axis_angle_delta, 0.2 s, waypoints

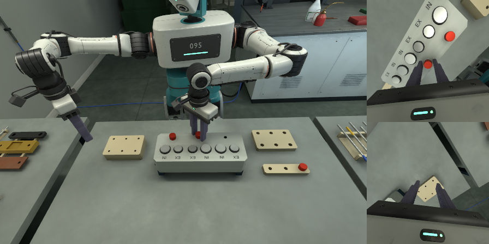R 420 -432 228, 0 0 -100, -82 -57 0, 55. L 412 -28 140, 0 0 -100, -79 -62 0, 35. Base. Camera 858 -93 664, -71 1 -71, 9 99 -7

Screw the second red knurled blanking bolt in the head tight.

left position: 0.0 0.0 0.0; rotation: 0.00 0.00 1.00 27.5
base: 0.0 0.0 0.0
